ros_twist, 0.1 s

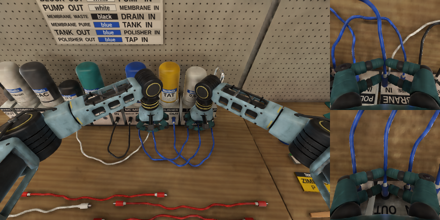R 551 -142 45, 3 0 -100, 0 100 0, 2, tips 19 -8 109, 19 10 109, -19 13 108, -19 -13 109. L 510 47 90, 3 0 -100, -5 100 0, 1, tips 19 8 109, 19 -10 109, -19 -13 109, -19 13 109. Base. Head 0 45. Camera 134 0 571, 71 0 -71, 0 -100 0

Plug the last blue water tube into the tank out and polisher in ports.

right_twist: {linear: {x: 0.014, y: -0.001, z: -0.001}, angular: {x: 0.00, y: 0.00, z: 0.00}}
right_gripper: {position: 0.000}
right_thumb: {thumb_x: 0.000, thumb_y: 0.000, thumb_z: 0.000}
right_index: {index_x: 0.000, index_y: 0.000, index_z: 0.000}
right_middle: {middle_x: 0.000, middle_y: 0.000, middle_z: 0.000}
right_ring: {ring_x: 0.000, ring_y: 0.000, ring_z: 0.000}
left_twist: {linear: {x: 0.000, y: 0.000, z: 0.000}, angular: {x: 0.00, y: 0.00, z: 0.00}}
left_gripper: {position: 0.000}
left_thumb: {thumb_x: 0.000, thumb_y: 0.000, thumb_z: 0.000}
left_index: {index_x: 0.000, index_y: 0.000, index_z: 0.000}
left_middle: {middle_x: 0.000, middle_y: 0.000, middle_z: 0.000}
left_ring: {ring_x: 0.000, ring_y: 0.000, ring_z: 0.000}
cmd_vel: {linear: {x: 0.000, y: 0.000}, angular: {z: 0.00}}
head: {pan: 0.00, tilt: 0.00}
